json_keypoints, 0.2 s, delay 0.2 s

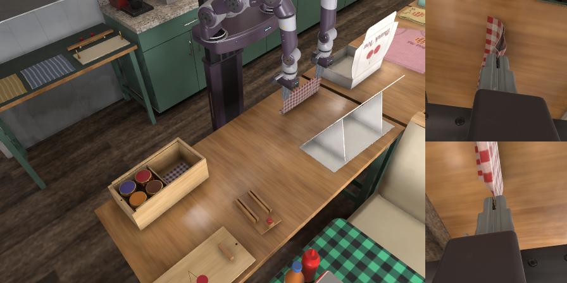R 400 -44 116, -6 0 -100, 100 3 -6, 2. L 392 202 115, -6 0 -100, 100 3 -6, 2. Base. Camera 1223 -981 1092, -60 36 -71, 60 79 -10
{"right": {"points": [407.5, -43.2, 235.3, 389.1, -44.1, 116.2, 411.1, -43.3, 114.9]}, "left": {"points": [399.4, 201.4, 235.0, 403.5, 201.9, 114.6, 381.4, 201.2, 115.8]}, "base": [0.0, 0.0, 0.000]}

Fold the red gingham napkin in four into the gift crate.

{"right": {"points": [434.7, -43.2, 212.7, 412.4, -44.1, 94.2, 434.9, -43.3, 92.1]}, "left": {"points": [425.7, 203.4, 213.4, 426.5, 203.2, 92.9, 403.4, 202.5, 95.0]}, "base": [0.0, 0.2, 0.000]}
